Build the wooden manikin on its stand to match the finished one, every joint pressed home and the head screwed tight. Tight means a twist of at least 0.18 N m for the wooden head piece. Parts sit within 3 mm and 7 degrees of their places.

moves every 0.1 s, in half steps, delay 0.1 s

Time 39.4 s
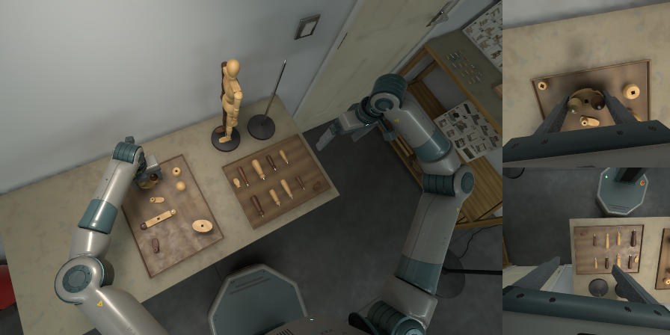C568 R598681343500600500405500469128e662650301 L432751322500600499588500547079e424678238

hold
L501498498502500501496
hold
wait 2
L501492498
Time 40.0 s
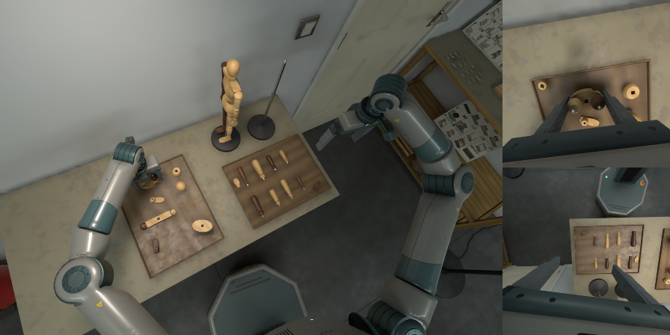C568 R598681343500600500405500469128e662650301 L432751322500600500588500547079e424678238

L501482498
L501464498
L501446498
L500430496e506462507
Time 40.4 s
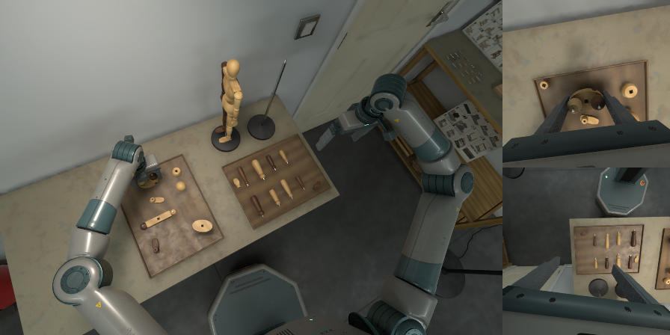C568 R598681343500600500405500469128e662650301 L432748323500600500588500547079e424677237

L500424496
L502430496
L502446496
L503466497498500499500
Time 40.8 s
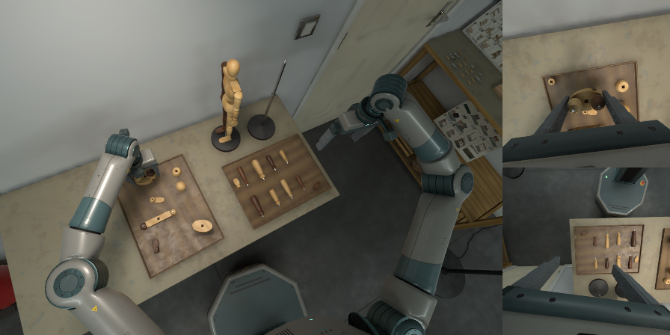C568 R598681343500600500405500469128e662650301 L432737322500600500588500547079e424671237

hold
hold
hold
hold
R502490496e497492503 L499490497e504494506
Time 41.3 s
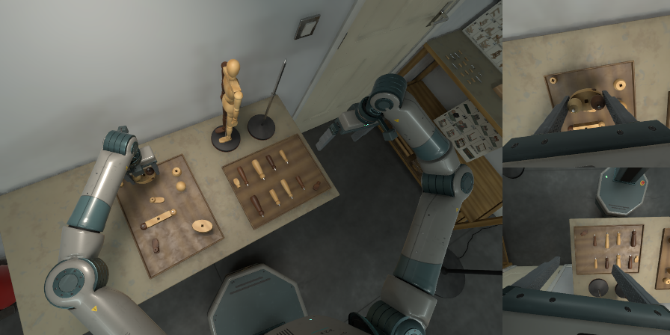C568 R598681343500600500405500469128e662650301 L433734322500600499588500547079e424669238

R501478498e497480503 L499478497e504482506
R501462498e495464502 L501460498e505466504
R502448496e492454503 L502446496e505456504
R502436496e490446502 L502436496e504448506
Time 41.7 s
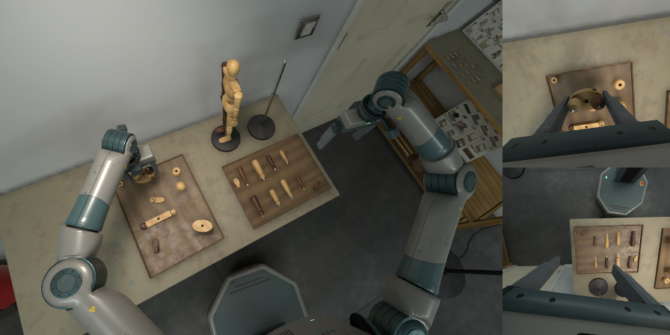C568 R598678343500600500405500469128e662647301 L432731322500600499588500547079e424666237

R500434496e490444502 L501434498e506444507
R499442497e492448503 L501442498e506448507
R499444497e494448504 L501444498e506450507
R501446498e495448502 L501444498e504450506
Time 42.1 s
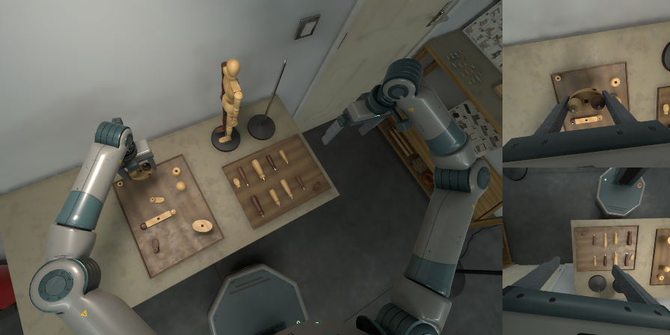C568 R598668343500600500405500469128e662638301 L433721322500600500588500547079e424656237

R501446498e495448502 L501444498e504450506
R502444496e495448502 L502444496e504450506
R502444496e494448504 L501444498e504448506
R502442496e494446504 L501442498e506446507
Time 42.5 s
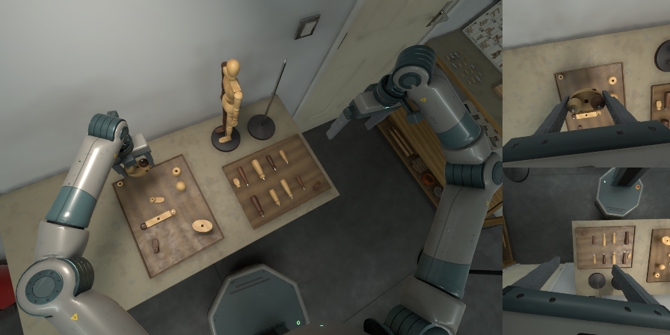C568 R598659343500600500405500469128e662629301 L433712322500600499588500547079e424647237

R501444498e495446502 L501442498e506446507
R501450498e497450503 L501450498e504452506
R501464498e498460504 L502462496e504462506
Le505476504
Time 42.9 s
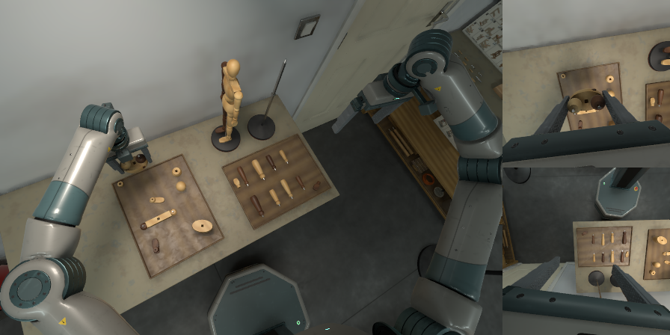C568 R598650343500600500405500469128e662619301 L433703322500600500588500547079e424638237

hold
hold
hold
R500494496
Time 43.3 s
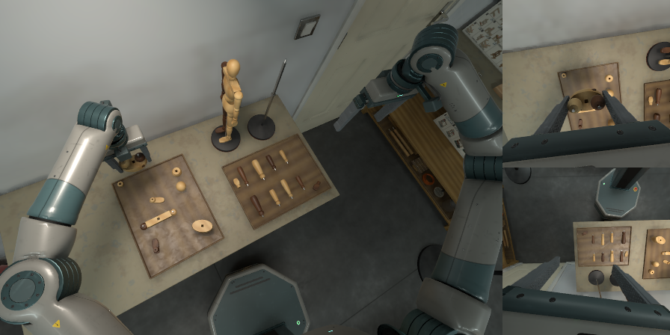C568 R598648343500600500405500469128e662617301 L433701322500600500588500547079e424635237

hold
R500496496
B500499503
B501496512
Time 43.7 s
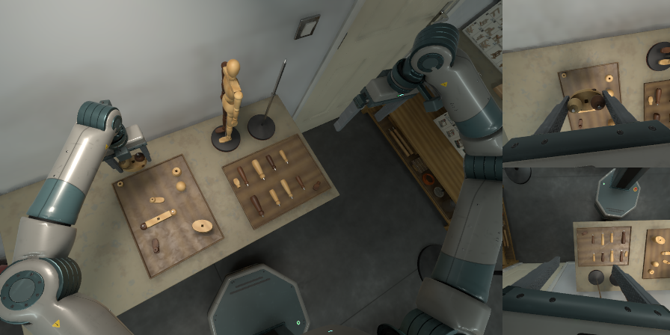C568 R598647343500600500405500469128e662617301 L433701322500600499588500547079e424635237

B502493525
B503489537
B504486547
B505483557
